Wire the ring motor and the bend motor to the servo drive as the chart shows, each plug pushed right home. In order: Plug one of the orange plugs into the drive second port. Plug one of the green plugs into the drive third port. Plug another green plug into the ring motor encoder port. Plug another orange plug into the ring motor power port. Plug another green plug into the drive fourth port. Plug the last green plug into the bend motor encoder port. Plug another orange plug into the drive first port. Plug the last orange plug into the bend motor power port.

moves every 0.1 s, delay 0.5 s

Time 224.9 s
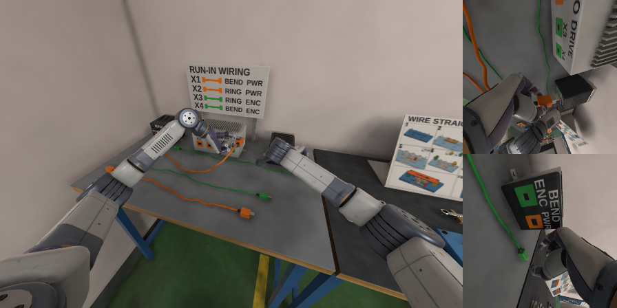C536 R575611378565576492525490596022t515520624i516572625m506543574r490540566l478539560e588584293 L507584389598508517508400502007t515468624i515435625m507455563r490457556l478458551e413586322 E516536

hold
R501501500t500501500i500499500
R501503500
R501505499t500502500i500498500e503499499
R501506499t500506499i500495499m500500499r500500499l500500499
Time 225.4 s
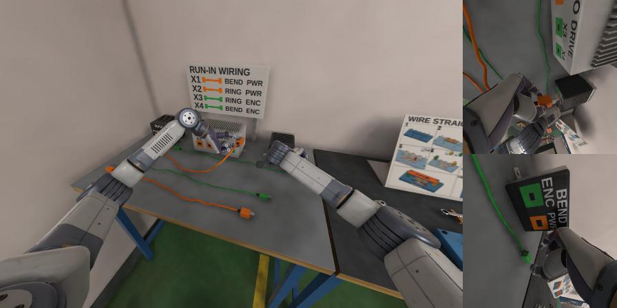C536 R576613379565576492524489596023t515520624i515573625m506544575r490540566l479539560e587585293 L507584389598508517508400501007t515468624i515435625m507455563r490457556l478458551e413586322 E516536

R501506499t500501500i500499500r499500500l499500500
R500507499
R500507499t500501500i500499500
R500506499t501507499i501493499m500500499r500500498l501500499
R500506499t500503500i500498500m500500501r501500500l501500500
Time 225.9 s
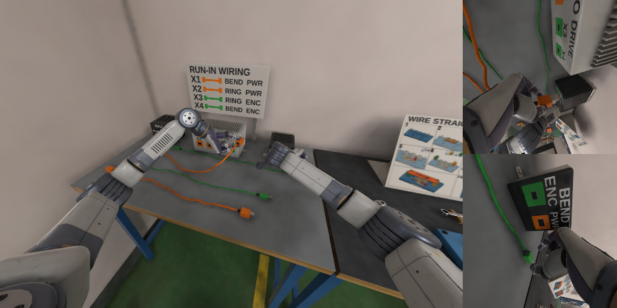C536 R576615379565576492524489596021t515522624i515572625m506544575r491540566l479539560e588585292 L507584389598508517508400502007t515468624i515435625m507455563r490457556l478458551e413586322 E516536

R500506500t500498500i500501500m500500501
R500506500i499503501r500500501
R500506500
R500505500
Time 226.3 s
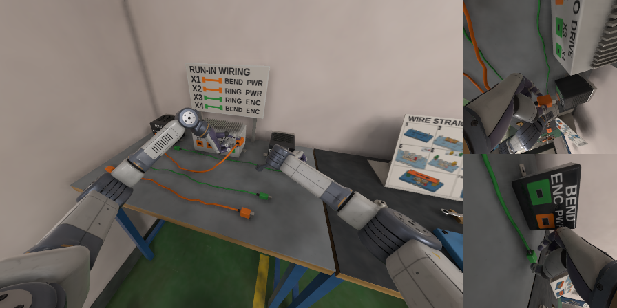C536 R576617379565576492524489596018t515524624i515570625m506543574r490540566l478539560e588586292 L507584389598508517508400502007t515468624i515435625m507455563r490457556l478458551e413586322 E516536

hold
hold
Rt500502501i500496500
Rt500504501i500494500
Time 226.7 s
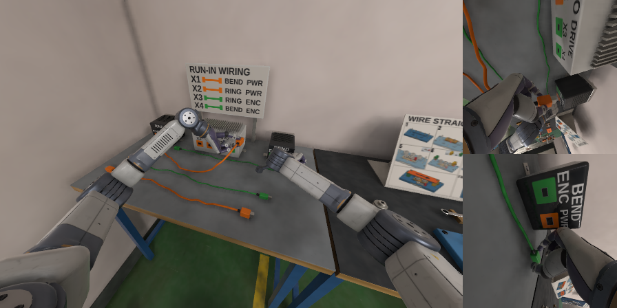C536 R576620379565576492524489596017t515524624i515570625m506543574r490540566l479539560e588587292 L507584389598508517508400501007t515468624i515435625m507455563r490457556l478458551e413586322 E516536

Rt500505500i500493499
Rt501506500i500493500
Rt501506500i501494500
Rt501505500i501495500
Rt501503499
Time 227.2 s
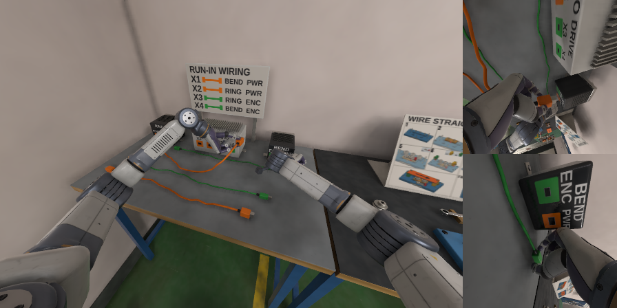C536 R576620379565576492524489596017t514524624i515569626m506543574r490540566l479539560e588587292 L507584389598508517508400501007t515468624i515435625m507455563r490457556l478458551e413586322 E516536

Rt502517494i503482493m500500498r500500498l500500498
Rt503526490i504474488m500500497r500500497
Rt502518494i503482493m500500497r500500497l501500497
Rm500500497r500500497
